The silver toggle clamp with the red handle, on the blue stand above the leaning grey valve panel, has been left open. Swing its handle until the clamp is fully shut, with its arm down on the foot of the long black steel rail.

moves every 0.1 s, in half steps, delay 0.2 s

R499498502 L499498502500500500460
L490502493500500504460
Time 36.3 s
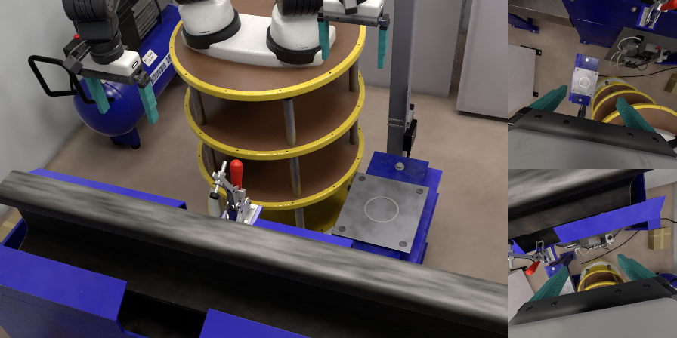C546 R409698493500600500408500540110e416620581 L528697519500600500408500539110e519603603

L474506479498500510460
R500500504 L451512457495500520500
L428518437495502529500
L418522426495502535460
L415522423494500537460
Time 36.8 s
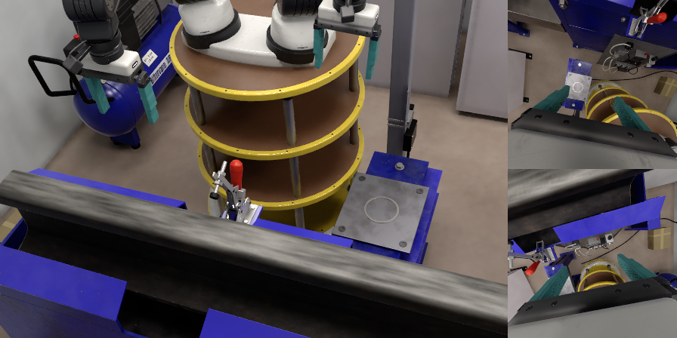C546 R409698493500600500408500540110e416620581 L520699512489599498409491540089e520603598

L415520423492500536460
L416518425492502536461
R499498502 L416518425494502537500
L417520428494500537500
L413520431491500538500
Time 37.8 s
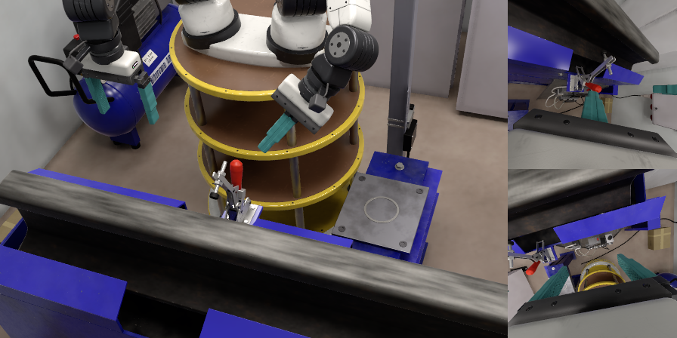C546 R409698493500600500408500540110e416620581 L475712472431572490433442545000e523616556

L481508493497498507500
L491504500498500504500
hold
hold
L501496503
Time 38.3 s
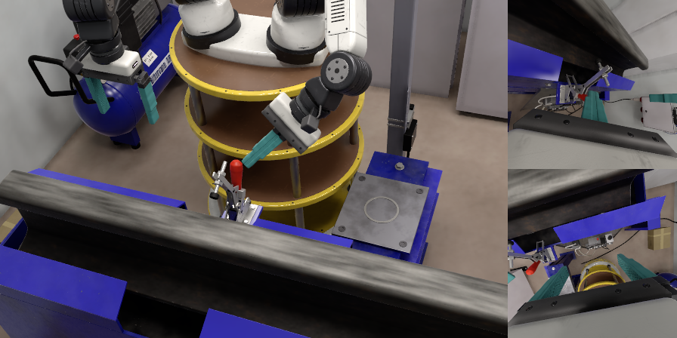C546 R409698493500600500408500540110e416620581 L468715467424564489439436547000e525621548

hold
hold
L500496504
hold
hold
L498498504
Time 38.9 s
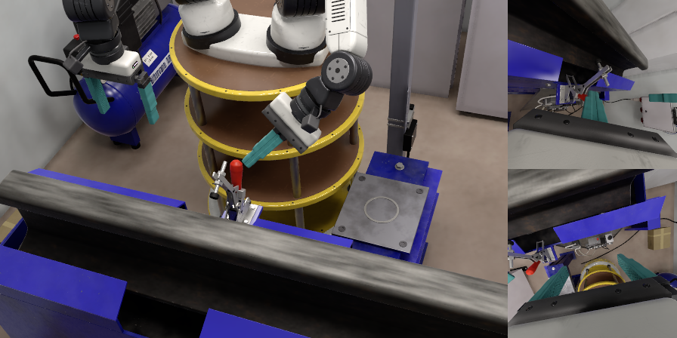C546 R409698493500600500408500540110e416620581 L468714468424564489439436547000e525621549

hold
L496500503
L481512502500498500500
L464524501
L460528501
L469528501
L483520508496500500500
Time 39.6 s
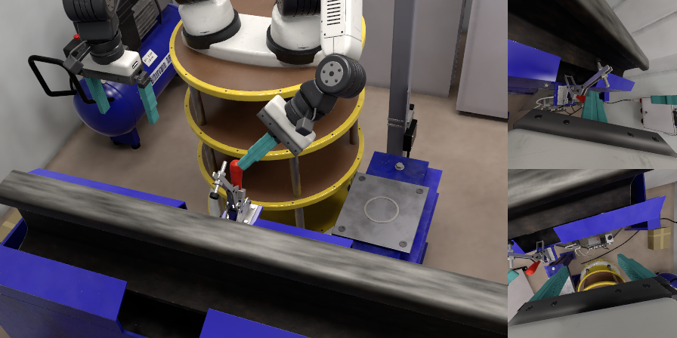C546 R409698493500600500408500540110e416620581 L465717467424564488439436546000e524622547

L495510515489504499500
L506502529480508500500
L513500544471512500500
L518508557468516498500
L519516562468518498500
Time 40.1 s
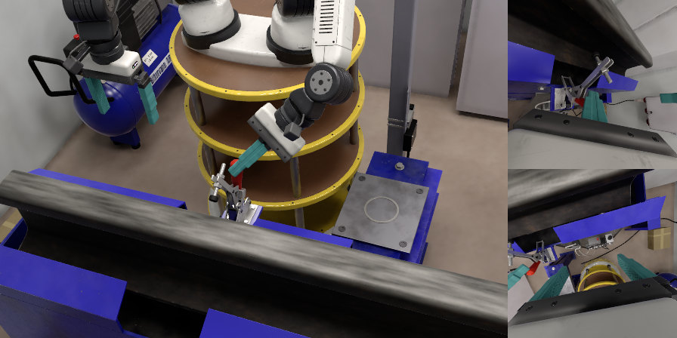C546 R409698493500600500408500540110e416620581 L461722469424563485440440553000e524622547

L519524562468516498500
L519530559468516498500
L516532551468516498500
L513528544468516498500
L508526535466518497500
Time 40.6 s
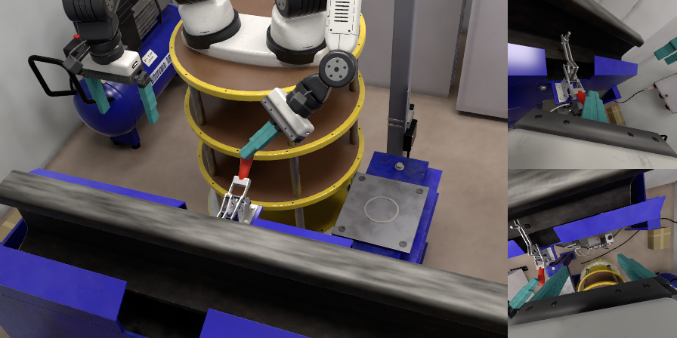C546 R409698493500600500408500540110e416620581 L466726484422558477448461576000e531618556

L507524528470516499500
L506530525483510499500
L507538523
L506538520
hold
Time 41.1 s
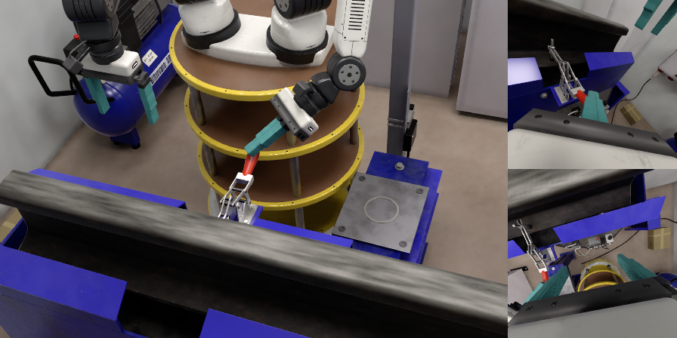C546 R409698493500600500408500540110e416620581 L468730490418549470458486590000e536621554

hold
L504498511
L510474511503502495540
L523438513502502496540
L534412512501500498540
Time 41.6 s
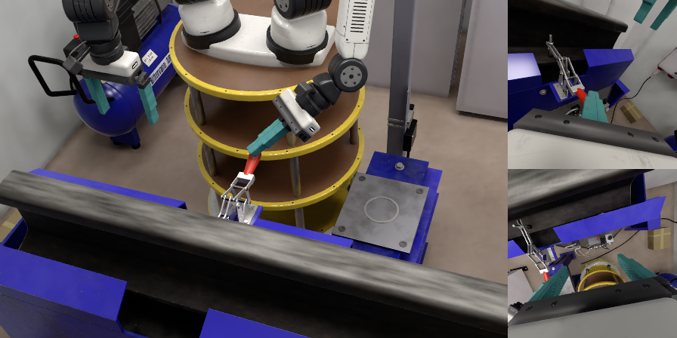C546 R409698493500600500408500540110e416620581 L469731493419551471459485590000e537621554

L548410516501500498540
L555418519500500500540
L545440517500502500540
L532464513500502500540
L514482507502502501540
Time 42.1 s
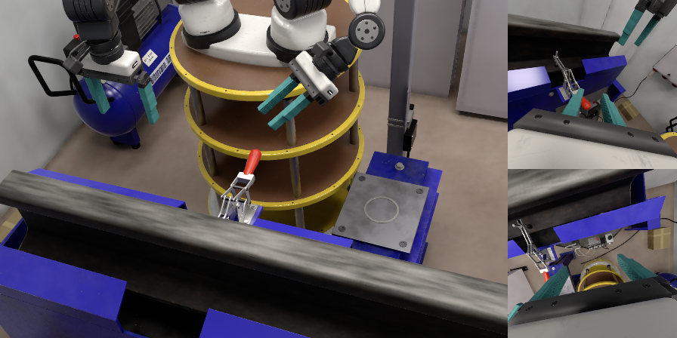C546 R409698493500600500408500540110e416620581 L481709497420552472459486590059e529609576

L505494504501500503531
hold
hold
L498498504
hold
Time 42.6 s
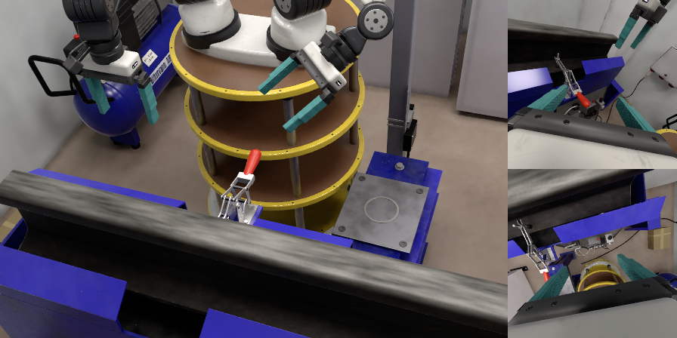C546 R409698493500600500408500540110e416620581 L483707498419552472459485590110e529609577

hold
L496500503
hold
hold
hold
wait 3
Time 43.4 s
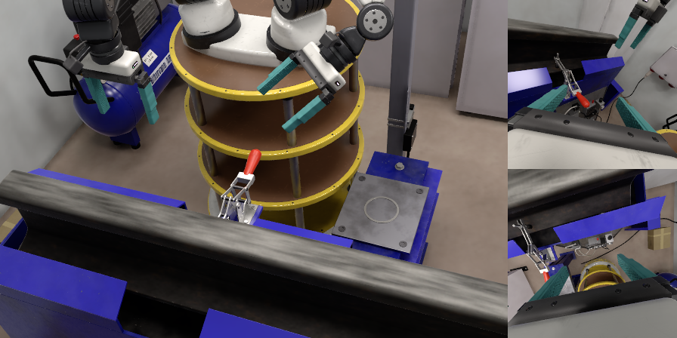C546 R409698493500600500408500540110e416620581 L483707498419551472459485590110e529609577

hold
hold
hold
hold
hold
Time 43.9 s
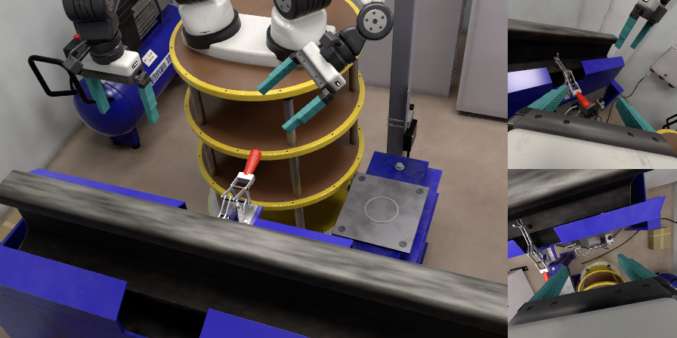C546 R409698493500600500408500540110e416620581 L483707498419551472459485590110e529609577

done
